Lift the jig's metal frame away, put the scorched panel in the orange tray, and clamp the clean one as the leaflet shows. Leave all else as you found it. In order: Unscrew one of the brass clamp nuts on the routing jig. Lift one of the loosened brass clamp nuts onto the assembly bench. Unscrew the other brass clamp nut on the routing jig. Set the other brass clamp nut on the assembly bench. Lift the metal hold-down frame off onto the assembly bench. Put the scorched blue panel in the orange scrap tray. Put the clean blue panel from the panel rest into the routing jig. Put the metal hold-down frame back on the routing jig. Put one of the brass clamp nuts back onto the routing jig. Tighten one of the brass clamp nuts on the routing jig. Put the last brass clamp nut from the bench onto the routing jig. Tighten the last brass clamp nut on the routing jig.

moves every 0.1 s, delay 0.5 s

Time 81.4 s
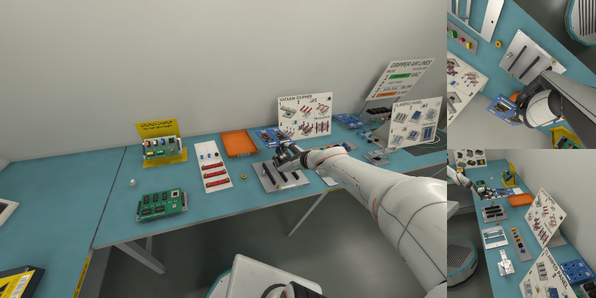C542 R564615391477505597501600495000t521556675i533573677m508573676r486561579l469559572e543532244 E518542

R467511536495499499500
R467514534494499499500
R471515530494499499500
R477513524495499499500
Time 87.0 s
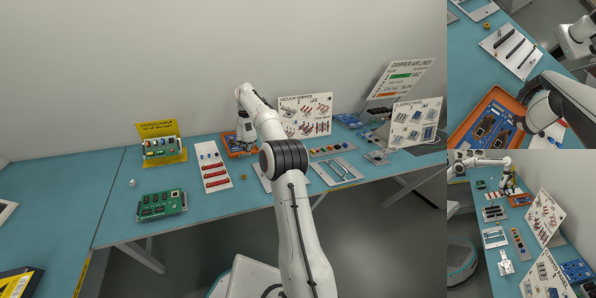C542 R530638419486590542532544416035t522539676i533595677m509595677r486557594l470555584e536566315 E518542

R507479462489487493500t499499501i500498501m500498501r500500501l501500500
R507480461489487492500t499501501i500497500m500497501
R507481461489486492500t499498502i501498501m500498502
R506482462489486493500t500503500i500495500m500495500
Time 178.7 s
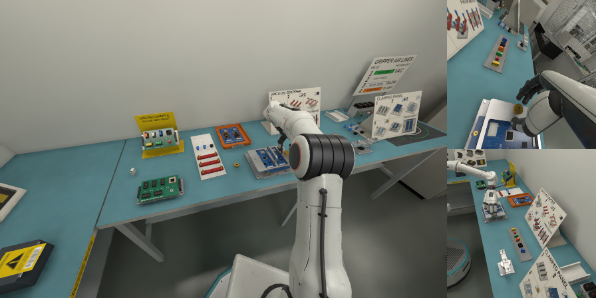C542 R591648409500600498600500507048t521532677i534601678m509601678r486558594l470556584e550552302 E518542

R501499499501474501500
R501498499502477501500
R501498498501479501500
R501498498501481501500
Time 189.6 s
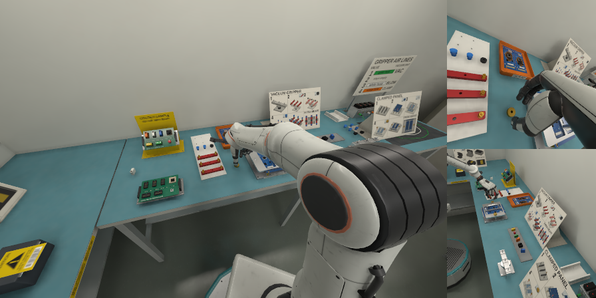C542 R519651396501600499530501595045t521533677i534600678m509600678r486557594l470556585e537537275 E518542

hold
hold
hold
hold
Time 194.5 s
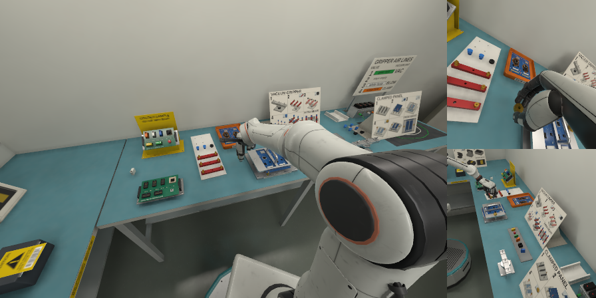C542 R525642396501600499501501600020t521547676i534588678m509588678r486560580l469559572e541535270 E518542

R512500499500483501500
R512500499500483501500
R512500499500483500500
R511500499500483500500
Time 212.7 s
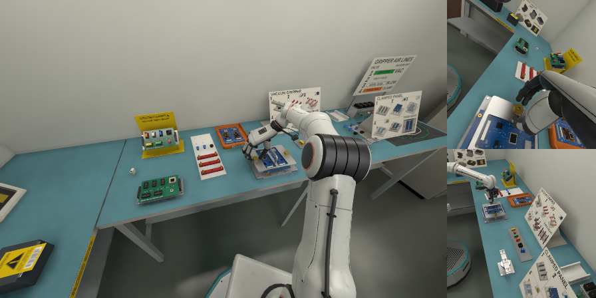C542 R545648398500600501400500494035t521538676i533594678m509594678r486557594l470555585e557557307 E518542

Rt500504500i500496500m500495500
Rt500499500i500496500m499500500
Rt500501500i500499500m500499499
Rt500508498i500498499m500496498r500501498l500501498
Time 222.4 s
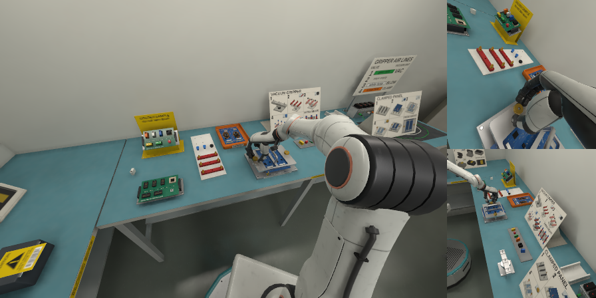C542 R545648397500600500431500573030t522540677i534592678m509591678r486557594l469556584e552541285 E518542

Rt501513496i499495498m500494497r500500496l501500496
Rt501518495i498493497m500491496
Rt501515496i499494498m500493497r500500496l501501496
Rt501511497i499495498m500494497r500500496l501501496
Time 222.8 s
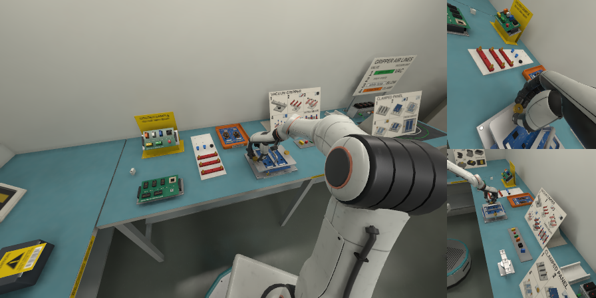C542 R545648397500600500431500573023t521543677i534588678m509587678r486557594l470556584e552541285 E518542

Ri499495499r500500496
Rr500501496l500501497
Rr500501496l500501497
hold
R500499499500502500500r499501496l500501497
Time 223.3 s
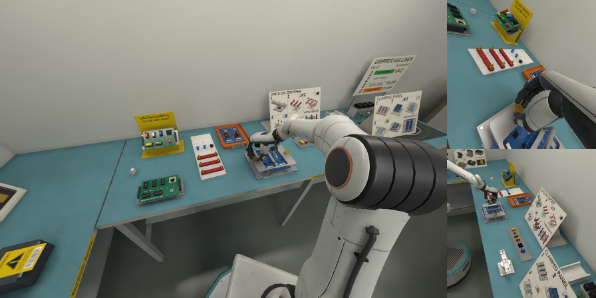C542 R545648397500600500431500573021t521544676i534587678m509586678r486557588l470557579e552541285 E518542

R500499499500515500500
R500499498500528499500
R500499498500530499500t501512497r500502498l500501499
R501499499500527500500t503513496i499495498m499492497
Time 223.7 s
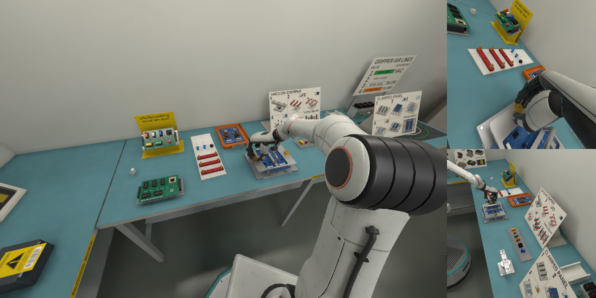C542 R545648397500600500431500573021t522544676i534588678m509586678r487558584l470558575e552541285 E518542

R501499499501524499500t504515496i499494498m499491497
R500498499501521499500t505516496r499502499
R500498499501518499500
R501499499500516499500
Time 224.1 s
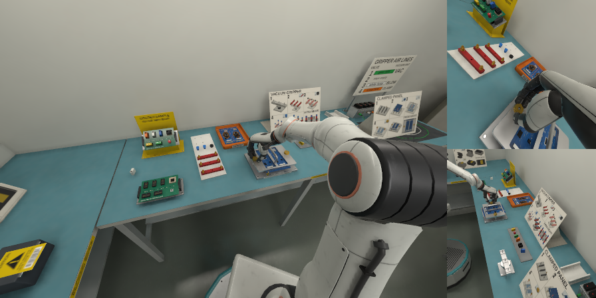C542 R545648397500600499458501591021t519545676i534587678m509587678r486558581l469559573e549538278 E518542

R501499499500515499500
R501499499500515499500
R500499499500516499500t506513497m500492497
R500499499500517499500t507514496m500491496
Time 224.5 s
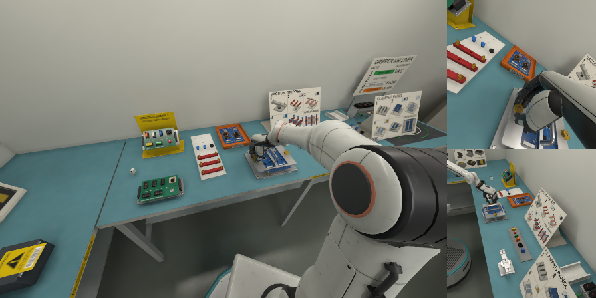C542 R545648397500600499490501599020t519545676i534587678m509587678r486561579l469560573e547536273 E518542

R500499499500518499500t507515496i498493498
R500499499500520499500t508516496
R500498499500524499500
R501498499500529499500
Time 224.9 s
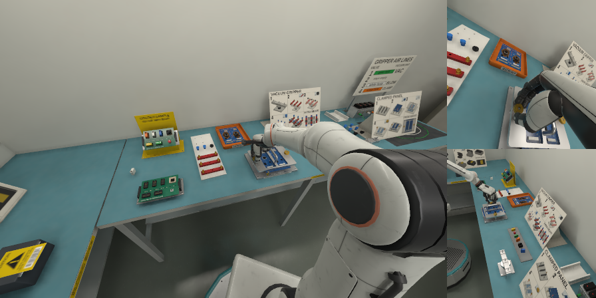C542 R545648396500600499513501599020t518545676i534587678m509587678r485561579l469560573e545536272 E518542

R501498500500535499500
R500499500500539499500
R499499500499541499500
R500499500499541499500
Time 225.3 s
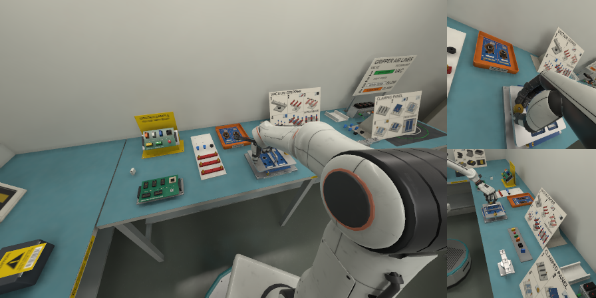C542 R544648396499600499543501590020t518545676i534586678m509587678r485561579l469560573e542536273 E518542

R501500500499541499500
R500500501499541500500t510517495m499494498
R500500500498542500500
R501501499498541500500
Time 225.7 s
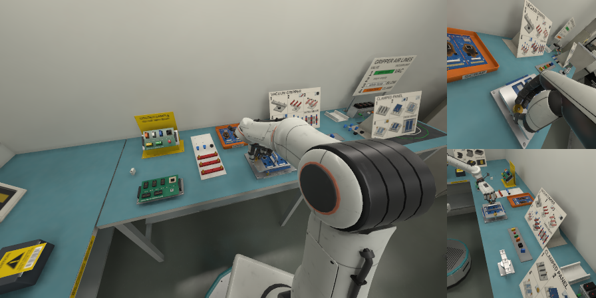C542 R544648397499600500585501553020t519544676i534587678m509585677r485561579l469560573e537540282 E518542

R501502499499541500500
R501503498498541501500t504512497i499496499
R501505498498529501500t498505499i500501500m500496499r500500501l501499501
R500506499498512501500t497499501m500498499r500499503l501499502
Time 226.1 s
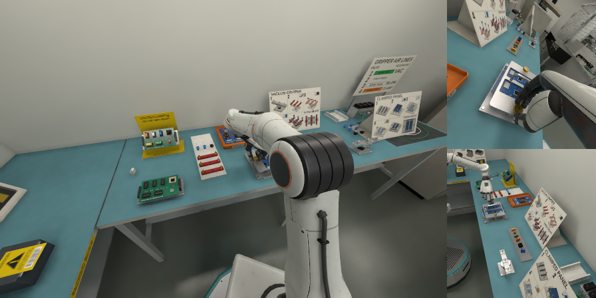C542 R543647397500600501600501493020t520544676i533586678m508585678r485561579l469560573e533549298 E518542

hold
Rt499501500m500496498r500499502l501499502
Rt499501500i500499500
Rt499498501i500502501m500498499r500499502l501499502
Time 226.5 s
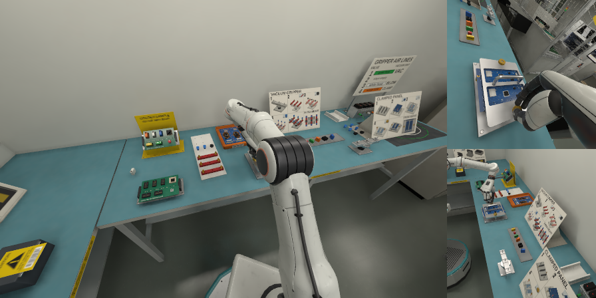C542 R543646398500600502581501442009t523553674i532581676m508585678r485561580l469560573e532562312 E518542

Rt499489502i501509501m501506500r500498504l501498505
Rt498481502i501515501m501514500r500498509l500499505
Rt498478503i501514501m500515501l500499503
Rt498475503r500500506l500500502
Rr500500503l500500502
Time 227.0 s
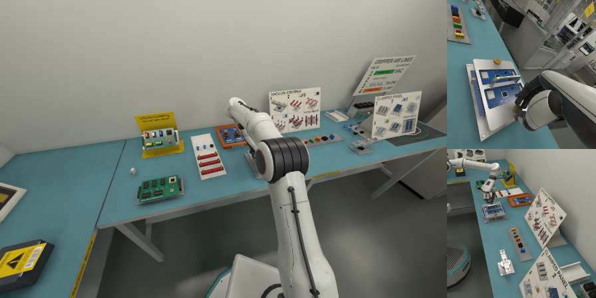C542 R543646398500600501580501440010t523554674i533584677m508585678r486559583l470558576e532563313 E518542

Rt500497500m500501500l500500502
Rt501502500l501500502
R501499498500488500500t501504500l501500502
R502499499500471500500
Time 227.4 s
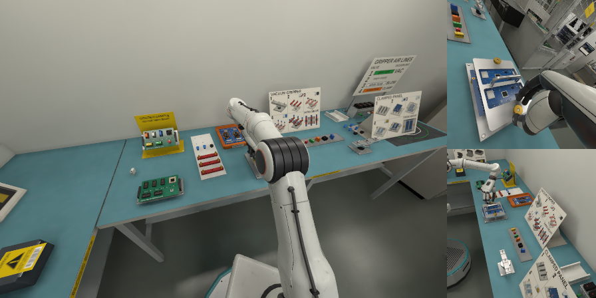C542 R543648398500600500580500440045t521533677i534600678m509600678r486557592l469556581e532563313 E518542

R501498498500462500500t500501500l500499501
R500497498501461500500
R500486497501472500500
R502471496501488500500t500499500i500501500m500501500
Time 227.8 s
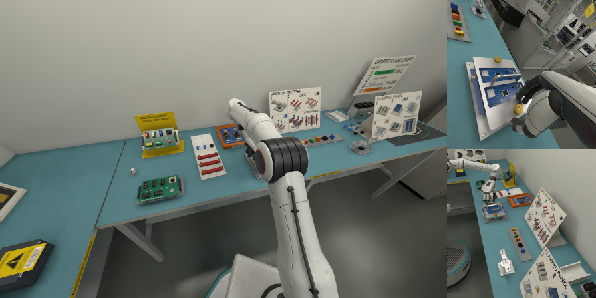C542 R543648398500600500584500446048t521531677i534600678m509601678r486557594l470556583e532562311 E518542

R509466491500492500500t500498500i500503500m500502500
R517472484500489500500t500499500i500501500m500501500
R523477478500485500500t500496500i500504500m500504500
R525480475500483500500t500499500i500501500m500501500
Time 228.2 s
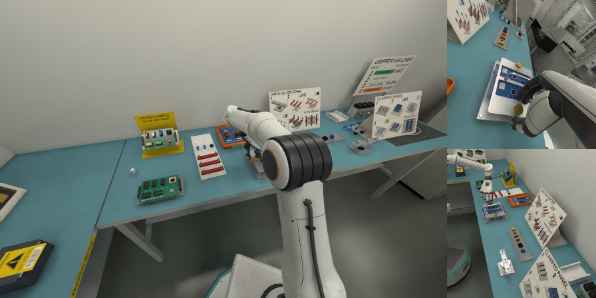C542 R543646397499600499600500495047t521532676i534600678m509601678r486557594l469555584e533549298 E518542

R525481474500482500500t500495500i500506500m500505500
R525481474500482500500t500499500i500501500m500501500
R525481474500482500500t500494500i500505500m500506500
R526482475501482499500t500499500i500500499m500500499
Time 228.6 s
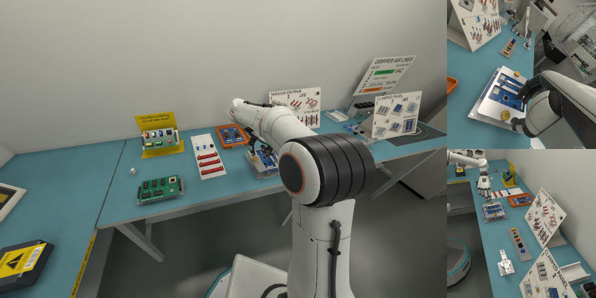C542 R550633391499600499599501513051t521530676i534603678m509603678r486557594l469555584e537541284 E518542

R524483477501484499500t500494500i500505500m500505500
R520485479500487500500t500495500i500505500m500505500
R515488484500490500500
R510492490500493500500
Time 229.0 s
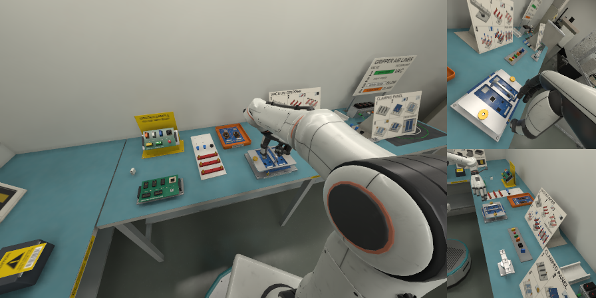C542 R561625380499600499591501540059t521527676i534607678m509607678r486557594l469555584e543534263 E518542

R505495495
R502497498500499499500
R501498499
R501499499500500500500
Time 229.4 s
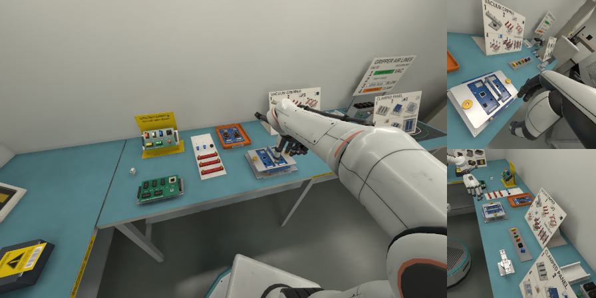C542 R570619371499600500580501559071t521521676i534612678m509613678r486557594l469555584e544532247 E518542

hold
hold
hold
hold
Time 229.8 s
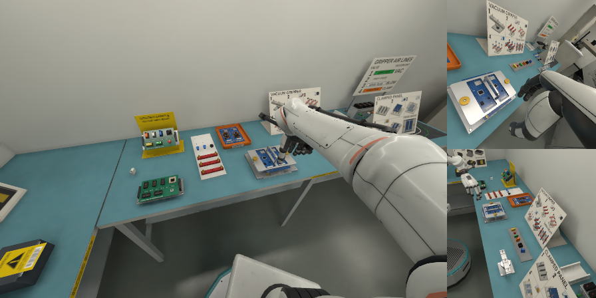C542 R571618370500600499578500562072t521520676i534613678m509613678r486557594l469555584e544532245 E518542

hold
hold
hold
hold
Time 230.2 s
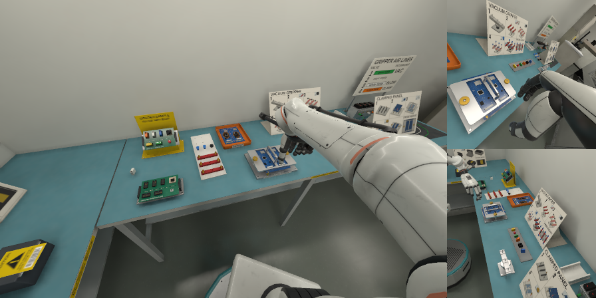C542 R571618370500600499578501562072t521520676i534613678m509613678r486557594l469555584e544532245 E518542

hold
hold
hold
hold
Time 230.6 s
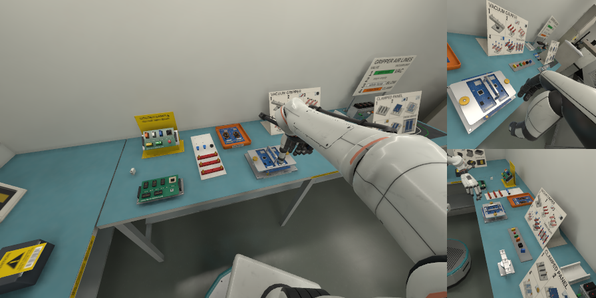C542 R571618370500600499578501562072t521520676i534613678m509613678r486557594l469555584e544532245 E518542

hold
hold
hold
hold
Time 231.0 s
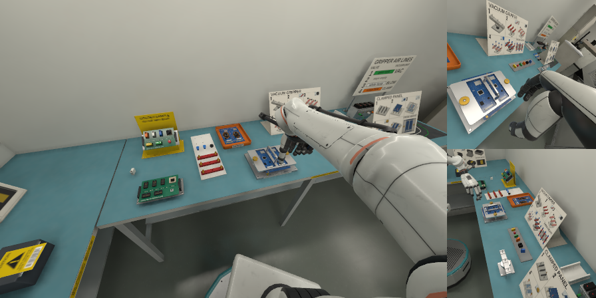C542 R571618370500600499578501562072t521520676i534613678m509613678r486557594l469555584e544532245 E518542

done
